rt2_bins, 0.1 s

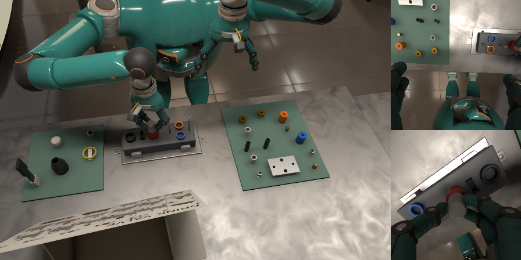R 452 -121 110, 0 0 -100, -51 -86 0, 17, tips 0 -17 145, 12 17 147, -12 17 146. L 431 86 289, 0 0 -100, 0 -100 0, 126, tips 0 75 145, 12 -74 147, -12 -74 147. Base. Camera 979 -81 821, -56 9 -82, 16 99 1

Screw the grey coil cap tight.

0 128 128 128 128 128 116 251 128 128 128 128 128 128 128 128 128 128 128 128 128 128 128 0 128 128 128 128 128 128 128 128 128 128 128 128
